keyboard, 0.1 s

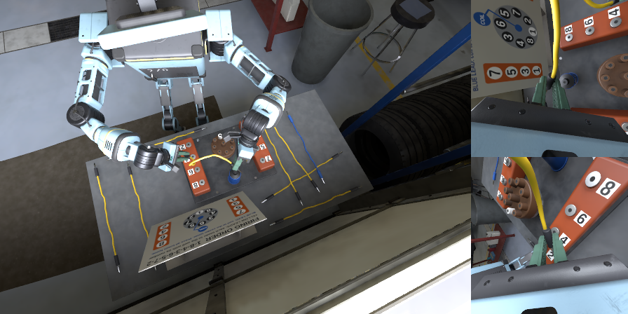R -167 929 332, 54 78 32, -24 50 -83, 14. L 48 831 262, -28 84 -46, 0 48 87, 13. Base. Camera 1071, 5 94 34, 100 -6 0

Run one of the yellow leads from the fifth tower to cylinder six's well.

R> x13 L> x13 B -9 9 0.8
